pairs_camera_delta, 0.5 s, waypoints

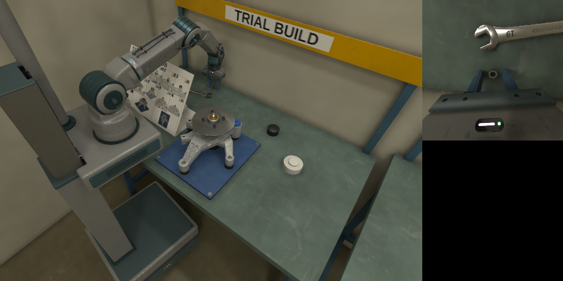R 17 -307 1469, -1 68 73, -88 -35 31, 43. Base. Camera 882, 1 -68 -73

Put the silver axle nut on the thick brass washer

position x=+0 y=+0 z=+0 grip=-43 | base forward=+0 left=+0 turn_left=+0.0
